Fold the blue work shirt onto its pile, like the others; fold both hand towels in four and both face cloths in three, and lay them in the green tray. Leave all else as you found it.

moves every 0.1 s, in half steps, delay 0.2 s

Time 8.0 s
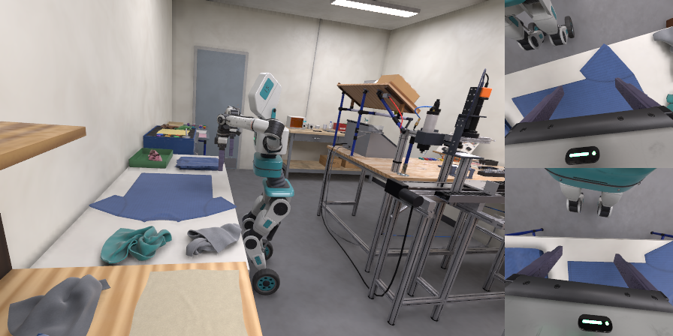C517 R474609678501600499505499400128e464546754 L466610594501600500503500400128e531545557

hold
R492486513501502506500 L498484498499496508500
R479462531501508518500 L493460493495490518500
R474446543502510525500 L491446491495486523500
R471444546502510527500 L491442491494486525500
R469446544502512527500 L489444490494486525500
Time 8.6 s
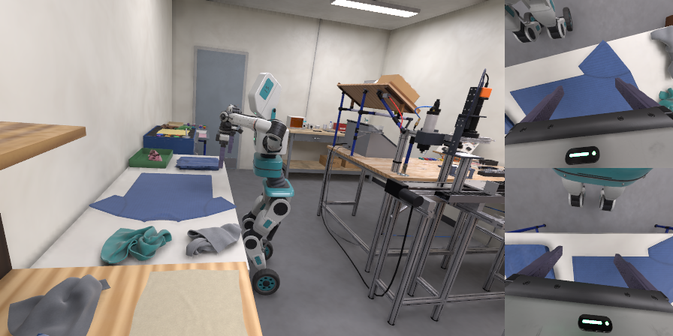C517 R470602684489599500501500400128e467541758 L465603593490599497510498401128e536546556

R469444544504512527500 L490442488494486525500
R469442546504510527500 L490442488494486525500
R469442546504510527500e540460532 L490442488494484525500
R471442546504512525500e554450534 L492442489494484525500
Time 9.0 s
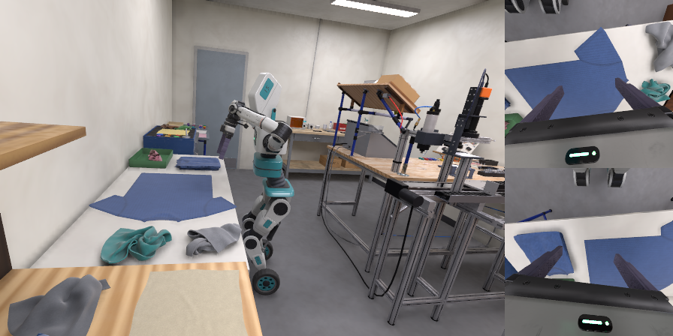C517 R463590694469595504492501400128e473533766 L463590591471595491521497402128e541547555

R471440546502512525500e552458532 L492440489494486525500
R471440546502510527500e550464532 L492440489494486525500
R471442548504510527500e554464530 L491440491494486525500
R481458536503508521500e540476520 L493456493495490520500
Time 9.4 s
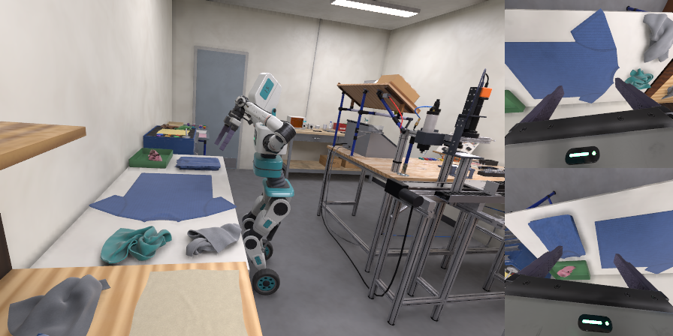C517 R456577704452587508484500401128e485524774 L461577588454587483533498406128e545547556

R492480515 L497482495
L498498498
hold
hold
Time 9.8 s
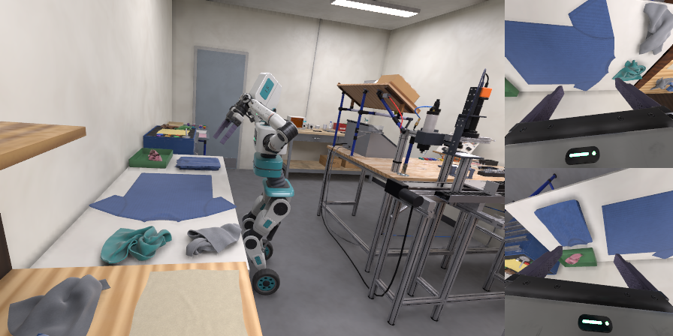C517 R453571709444582511480500402128e490521777 L460571587448582479537499407128e547546556

hold
L501504496498502498500
L499510492497504495500
L500516488495508493500e503508496
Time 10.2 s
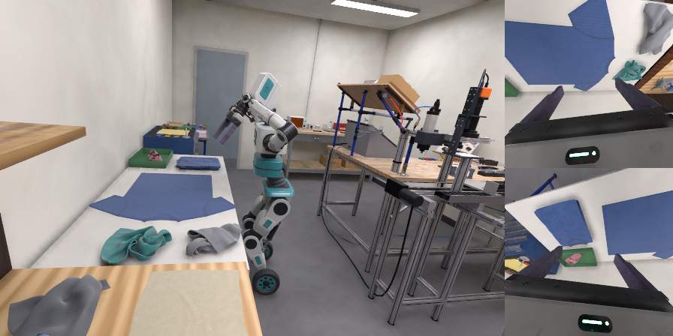C517 R454571709444582511480500402128e490521777 L460572587448583478537499407128e547546556

L502522484493512491500e507510497
L503526478492514489500e508508497
L504532474490518486500e509512495
L506540475488522484500e509516493
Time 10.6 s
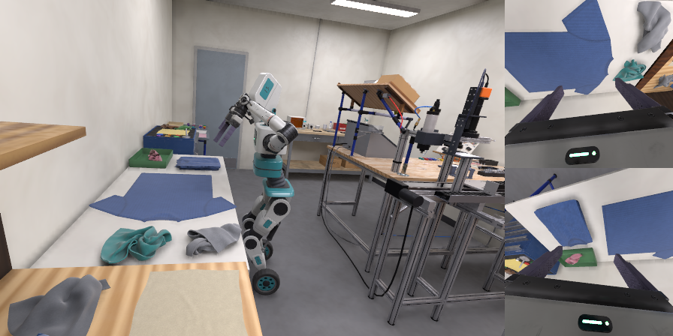C517 R454571709444582511480500402128e490521777 L460576583452585479528492404128e548548556

L506548473488524484500e511516496
L508552471488528482500e512514498
L510556471489532478500e511518496
L512562473489536478500e507522495
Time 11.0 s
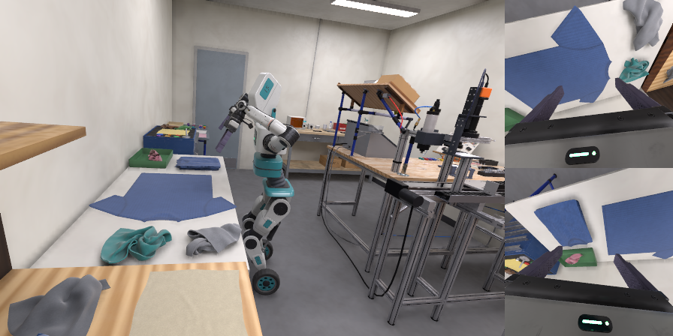C517 R454571709444582511480500402128e490521777 L462586577459589480508481402128e550552554

R500500500 L514568476489538478500e507522495
L517570480489542476500e505520495
L518572484491544477500e503524494
L520572489493546477500e503524494
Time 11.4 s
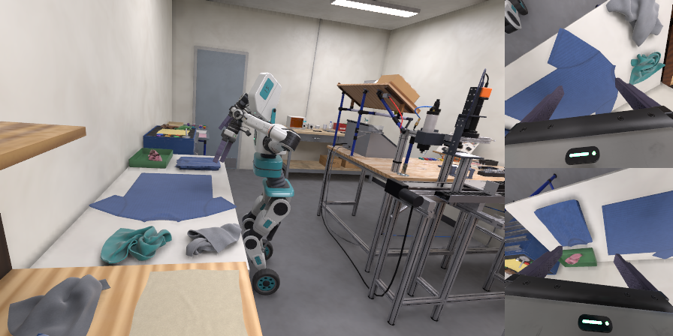C517 R454571709444582511480500402128e490521777 L465601572470594484474475407128e552557553

L521574493493548479500e503526494
L521572497495548479500e499526494
L520570501497548479500e497526493
L522568503499548482500e497526495
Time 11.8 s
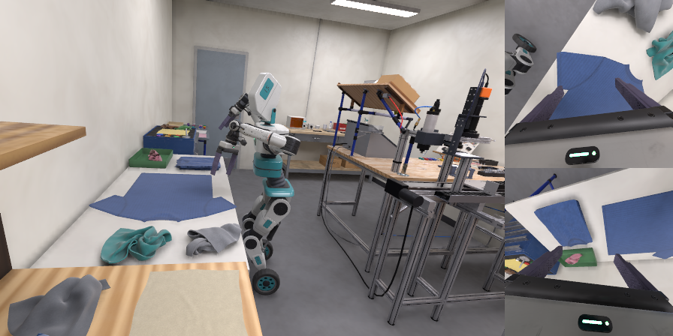C517 R454571709444582511480500402128e490521777 L469617570481597489439479424128e552563552

L523562505500546484500e496522497
L523558509502544484500e494518497
L521554511502542486500e494518497
L519546509502538488500e494518497
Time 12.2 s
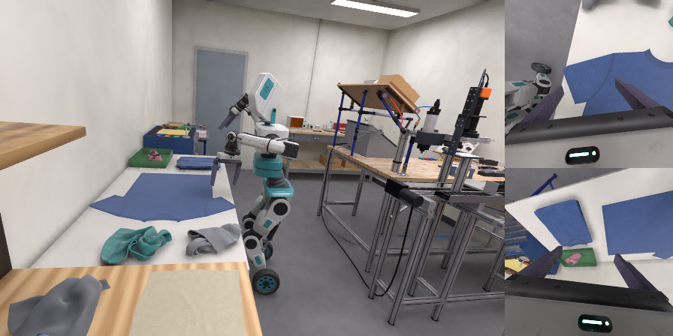C517 R454571709444582511480500402128e490521777 L474632571491599494414489451128e551568551

L517540509501534490500e496514497
L515534508503528492500e494510499
L513528508503524492500e498510498
L509520505501518496500e496508499
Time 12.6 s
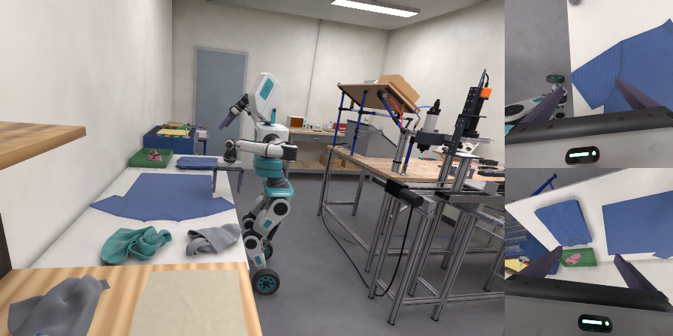C517 R454571709444582511480500402128e490521777 L477641573498600498403497475128e550571550

L508514503500512498500
L504506503500506498500
hold
hold
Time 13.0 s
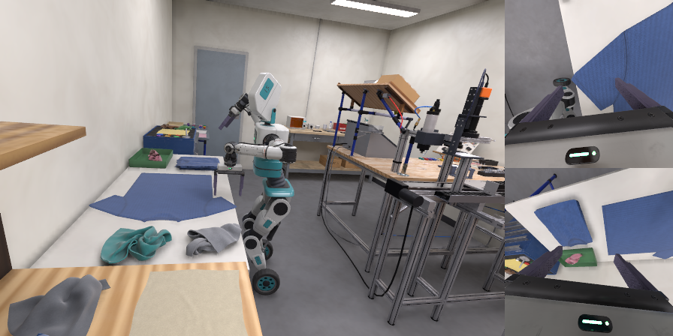C517 R454571709444582511480500402128e490521777 L479644574500600499401500485128e550572550

hold
R493510495496508497460 L500500500500500500460
R483520489495516495460 L500500500500500500460
R474530486493520493460 L500500500500500500460
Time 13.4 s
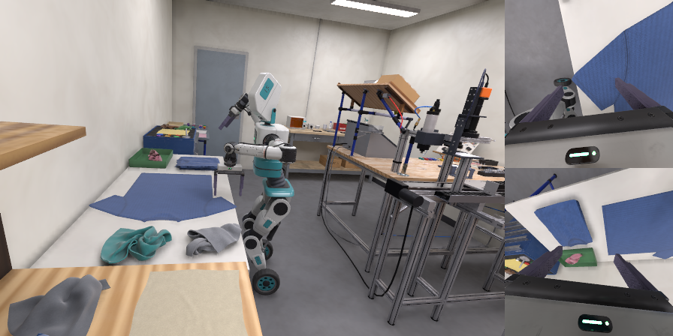C517 R453572709445583512478499403128e489521776 L479644574500600499401500485128e550572550

R472538484489524490500
R472542484487526490460 L500502500
R474544486489526490460 L500502500500500500460
R476548486489526490460 L500502500500500500460
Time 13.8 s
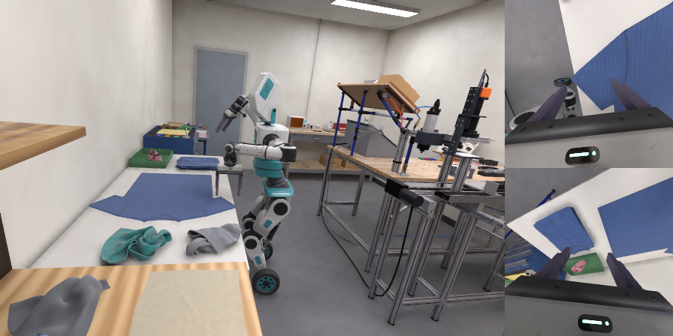C517 R447580705454587515460494408088e483524770 L479644574500600499401500485088e550572550

R478550487489526490460 L500502500500500500465
R478552487489526490500e478518485 L500504500
R480556487487526490500e480518485
R482556485487526490500e477524489 L500504500
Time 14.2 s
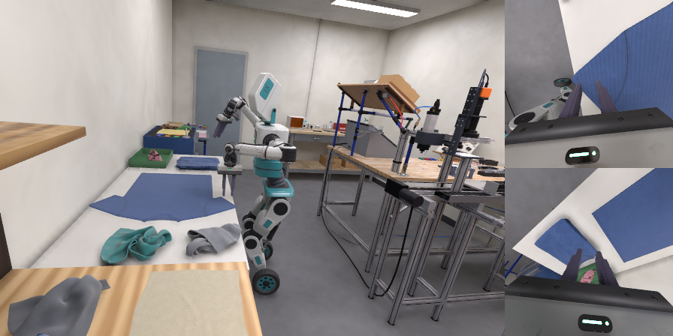C517 R442591702464592517442492419034e478528766 L479645574500600498401500485034e550572550

R482558487489526490500 L500504500
R484560488489526492500 L502504500
R485562490489526492500 L502504500
R487562490487524490500 L500506500
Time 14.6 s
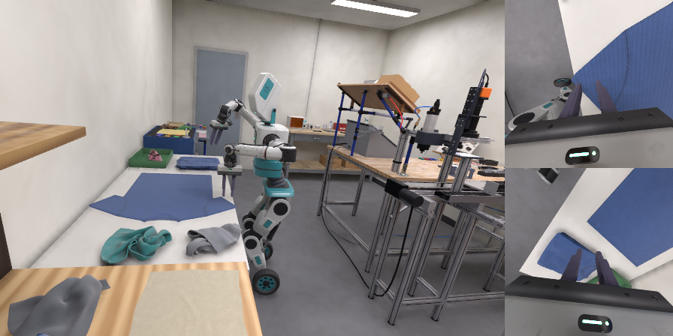C517 R438604699475596515426491434034e472534763 L479646574500600498401500485034e550572550

R489564490487526490500 L500508500
R491564491489526490500 L500508500
R493564491489526490500 L500506500
R493566493489526490500 L500506500
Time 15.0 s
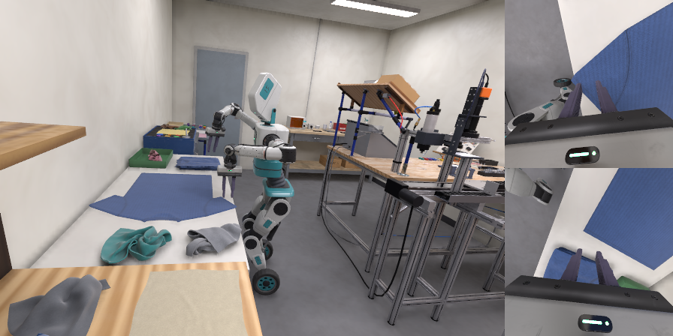C517 R435618697485598511413492451034e467542762 L479647574500600498401500485034e550572550

R495568493489526490500e485534504 L500508500
R497568493487526492500e487534506 L502508500
R499568494487526492500e488538510 L502510500
R500572498489522492500 L500512500
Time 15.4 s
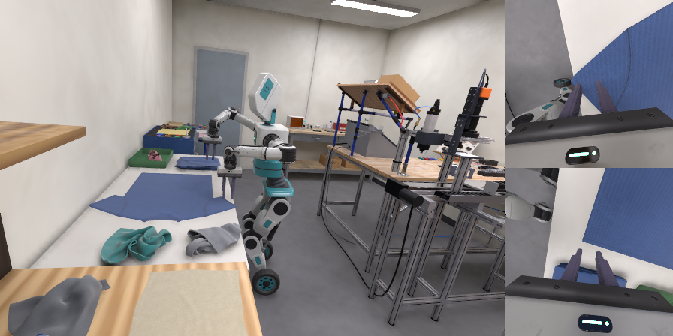C517 R434633696494600505405496470034e463550762 L479649574500600499401500485034e550572550

R500574498493518493500 L500518500
R500578498497510495500 L502532500
R500580498 L502546500
R500566500 L500544502
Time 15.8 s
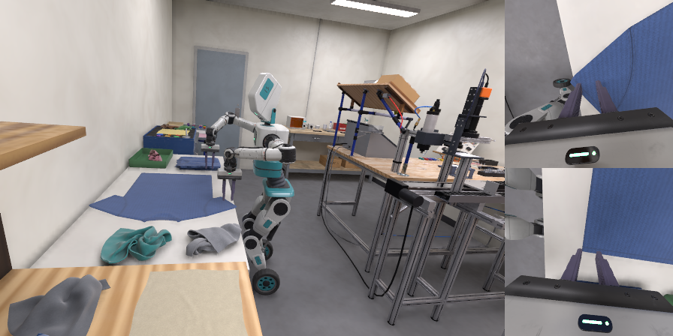C517 R434650696500600500401500484034e460560763 L479654574501600498401500485034e549572550

R500544500 L500530502
R500520502 L502514500
R500504500
R500500500
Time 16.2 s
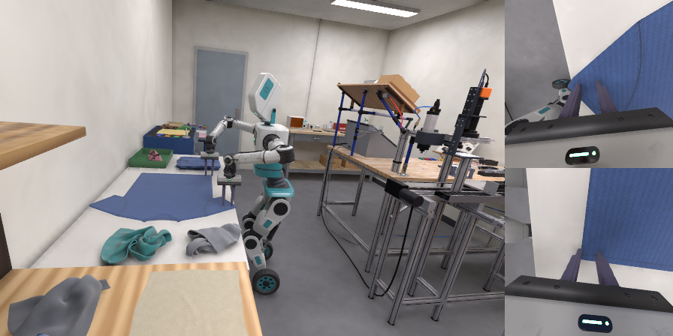C517 R434660696500600500401500483034e459566761 L480661575501600499401500485034e548573550

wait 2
R500502500 L500502500
R500506500 L500506500
R500508500 L500506500
R500508500 L500506500
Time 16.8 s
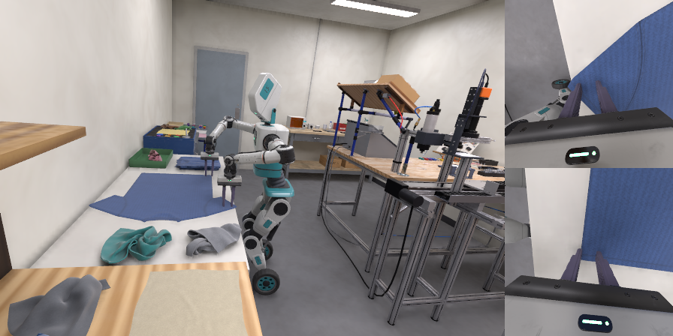C517 R434661696499600499401499483034e459566762 L480661575500600498401500485034e548573550

hold
L500506500
hold
R500506500
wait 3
R500506500500500500492 L500506500502500500492
hold
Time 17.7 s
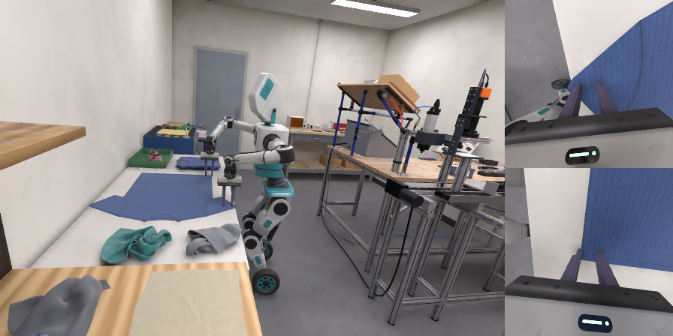C517 R434661696499600499401499483034e459566761 L480661575500600498401500485034e548573550

hold
L500506500500500498492
R502506500500500498492
R502508500 L500506500500500500492
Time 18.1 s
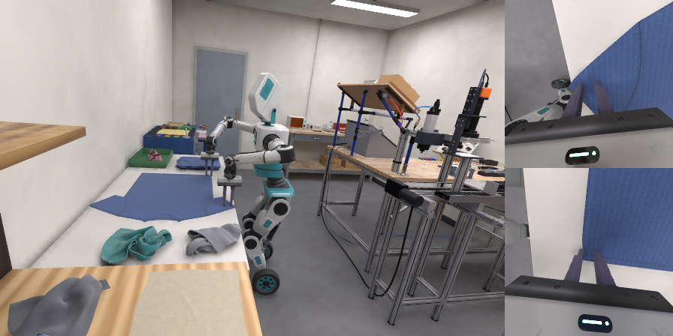C517 R434661696498600499401498484026e459566762 L479661575500600499401500485022e548573550

R502508500500500498492
L502506498500500500494
R504506501500500498495
L502506500500500498497
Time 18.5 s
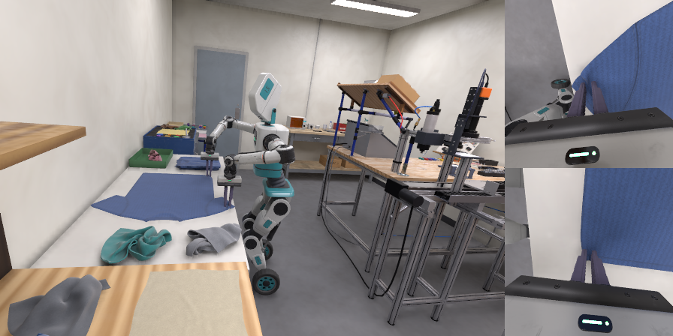C517 R434661695499600499401498484012e459566762 L479661575500600499401499485008e548573550

R502508502500498498497
L502506500500500498497
hold
hold
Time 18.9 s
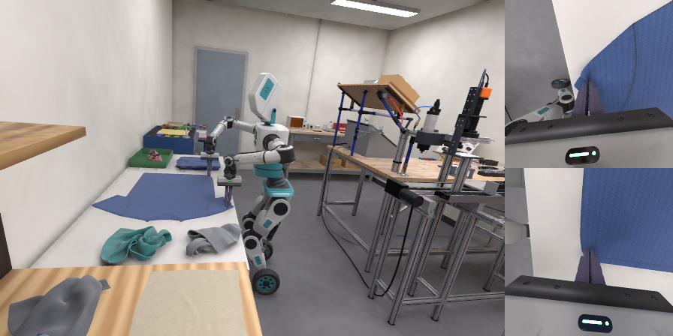C517 R434661695499600499401499483002e459566762 L479661575500600499401500485003e548573550

R502506502
hold
hold
hold
R502508502
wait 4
R502506502
hold
hold
R510500503 L510498501
R518494505 L518490503
R527488506 L526480502
R534482505 L532472505498500500500
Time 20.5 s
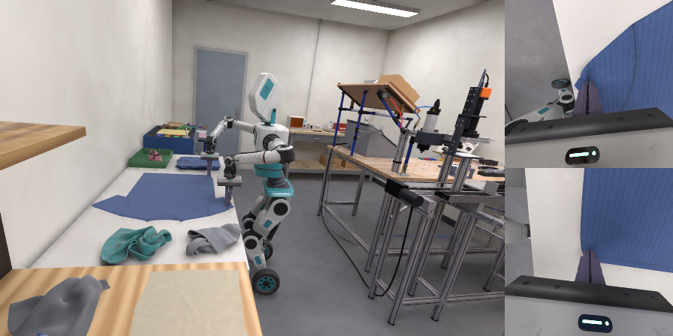C517 R435661696499600499401499483002e459565763 L481661575500600499401500485003e550572550

R536480505 L536472505
R538484505 L538476505
R540486506 L540480506
R540486506 L539480508
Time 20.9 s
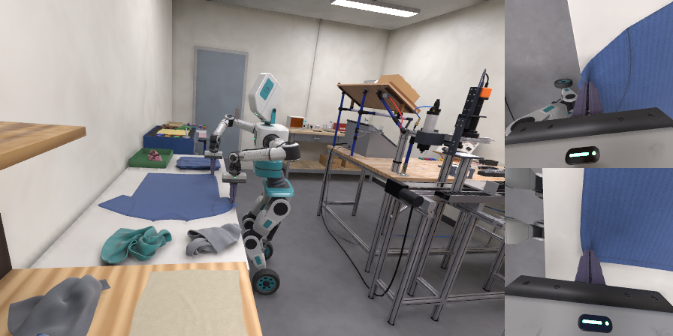C517 R442657697499600499401499483002e461562766 L488655576500600498401500485003e558567552

R542488506 L539480508
R541490508 L540480506
R543490508 L540480506
R544488506e506482501 L542480506
